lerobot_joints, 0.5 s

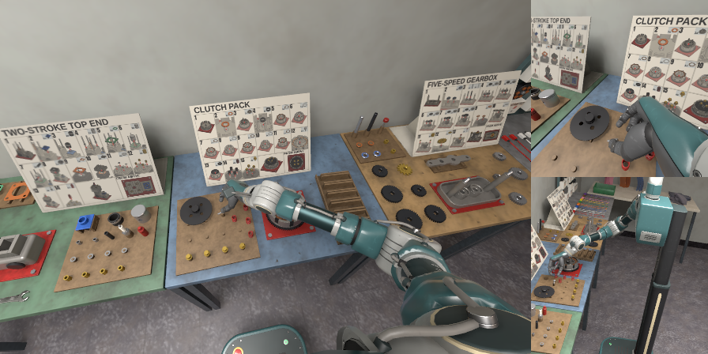R joints 30 32 -60 97 28 -39 67, 520 49 883, -4 58 -81, 100 8 1, 13, tips 15 27 125, 15 66 126, 6 44 74, -10 40 66, -21 39 60. Torso joints 814. Base. Head -11 53. Camera 126 -17 1527, 59 -11 -80, -19 -98 0
{"j1.pos": 30.1, "j2.pos": 31.6, "j3.pos": -59.6, "j4.pos": 97.2, "j5.pos": 28.0, "j6.pos": -38.6, "j7.pos": 67.2, "grip.pos": 14, "thumb_x.pos": 14.9, "thumb_y.pos": 26.8, "thumb_z.pos": 124.7, "index_x.pos": 15.2, "index_y.pos": 66.0, "index_z.pos": 125.5, "middle_x.pos": 6.5, "middle_y.pos": 44.0, "middle_z.pos": 74.4, "ring_x.pos": -10.0, "ring_y.pos": 40.3, "ring_z.pos": 66.2, "little_x.pos": -21.1, "little_y.pos": 39.1, "little_z.pos": 59.8, "t1.pos": 814.3, "forward.pos": 0.0, "left.pos": 0.0, "turn_left.pos": 0.0, "pan.pos": -11.0, "tilt.pos": 53.0}

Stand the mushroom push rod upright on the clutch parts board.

{"j1.pos": 28.9, "j2.pos": 31.0, "j3.pos": -60.0, "j4.pos": 93.7, "j5.pos": 27.7, "j6.pos": -35.1, "j7.pos": 65.9, "grip.pos": 14, "thumb_x.pos": 14.6, "thumb_y.pos": 26.5, "thumb_z.pos": 124.7, "index_x.pos": 14.8, "index_y.pos": 66.3, "index_z.pos": 125.6, "middle_x.pos": 6.4, "middle_y.pos": 43.8, "middle_z.pos": 74.6, "ring_x.pos": -10.1, "ring_y.pos": 40.5, "ring_z.pos": 65.9, "little_x.pos": -20.8, "little_y.pos": 39.1, "little_z.pos": 59.9, "t1.pos": 814.4, "forward.pos": 0.0, "left.pos": 0.0, "turn_left.pos": 0.0, "pan.pos": -11.1, "tilt.pos": 52.9}
